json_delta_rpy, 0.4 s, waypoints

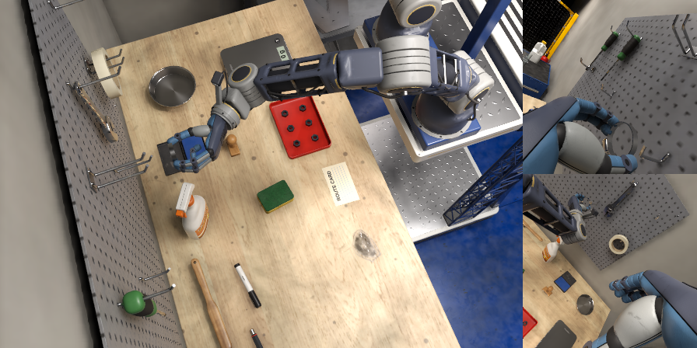R 450 -106 686, 0 0 -100, 100 0 0, 81, tips 13 -10 103, 18 89 104, 3 90 105, -11 90 102. L 896 160 530, 100 0 0, 0 -100 -1, 37, tips 13 -14 105, 20 -65 105, 5 -63 105, -8 -34 54. Camera 850 623 1503, -10 -35 -93, -95 32 -2

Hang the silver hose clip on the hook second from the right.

{"right": {"position": {"x": -0.1, "y": 0.0, "z": 0.1}}, "left": {"position": {"x": 13.5, "y": -3.7, "z": 3.2}, "rotation": {"roll": -0.1, "pitch": 0.0, "yaw": 0.2}, "grip": 0.43, "thumb": {"thumb_x": 0.2, "thumb_y": -2.0, "thumb_z": -0.2}, "index": {"index_x": 0.3, "index_y": 0.8, "index_z": -0.3}, "middle": {"middle_x": 0.0, "middle_y": 1.4, "middle_z": -0.4}, "ring": {"ring_x": 0.0, "ring_y": 0.0, "ring_z": -0.8}}}
